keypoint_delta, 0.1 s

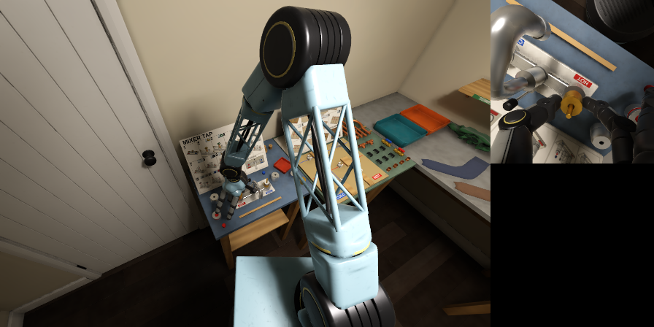R -31 840 496, 7 99 11, -56 13 -82, 31, tips 0 -29 177, 30 119 162, 0 26 179, -30 125 157. Base. Camera 907, 0 77 64, 100 0 0

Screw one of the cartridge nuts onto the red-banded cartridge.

R489500501521499471517499519t500512496i500503497m500491498r500501500 B500500500
